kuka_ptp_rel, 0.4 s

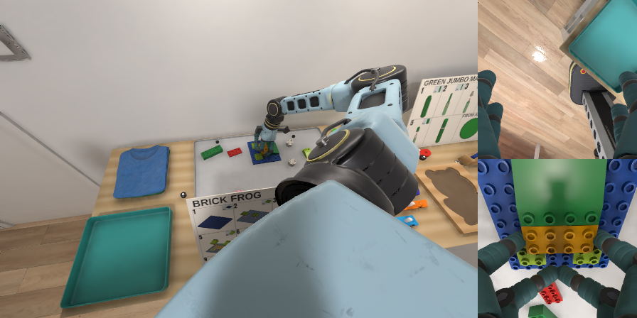R joints 26 85 -63 84 104 -46 -153, 372 -499 33, 13 19 -97, -79 61 2, 57, tips 18 -34 130, 19 39 131, -19 6 125, -19 -6 125. L joints 78 64 -54 100 -91 115 -56, 456 341 370, 0 0 -100, 0 -100 0, 112, tips 19 66 131, 19 -66 131, -19 -66 131, -19 66 131. Torso joints 727. Base. Head -48 55. Camera 101 -54 676, 38 -43 -82, -74 -67 0

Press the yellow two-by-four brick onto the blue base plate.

R: PTP_REL {A1 -0.09, A2 0.18, A3 0.01, A4 0.20, A5 0.08, A6 0.11, A7 0.00}
R: GRIP(66.8)
R: SET_thumb({thumb_x 0.0, thumb_y -26.1, thumb_z 4.0})
R: SET_index({index_x 0.0, index_y 37.7, index_z 7.0})
R: SET_middle({middle_x 0.0, middle_y 13.0, middle_z 5.3})
R: SET_ring({ring_x 0.0, ring_y -13.0, ring_z 5.3})
L: PTP_REL {A1 -0.05, A2 0.17, A3 0.05, A4 0.21, A5 0.09, A6 -0.05, A7 0.06}
